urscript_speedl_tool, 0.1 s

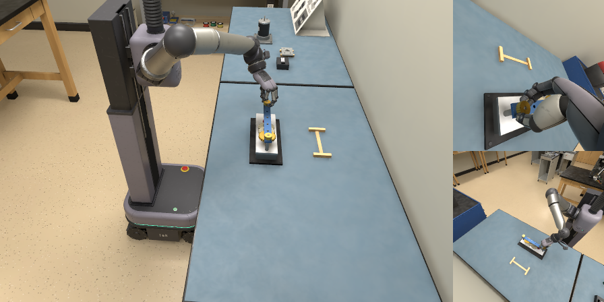R 150 668 1023, 0 100 0, 62 0 -79, 16, tips 9 25 104, 20 52 104, 6 55 105, -8 35 48. Base. Camera 770, 0 66 75, 100 0 0

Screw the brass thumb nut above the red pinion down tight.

speedl(in_tool([0.000, 0.000, 0.000, -0.02, -0.02, 0.67]), a=5)
rq_move(250)
set_thumb([0.000, 0.000, 0.000])
set_index([0.000, 0.000, 0.000])
set_middle([0.000, 0.000, 0.000])
set_ring([0.000, 0.000, 0.000])
set_base([0.000, 0.000, 0.00])
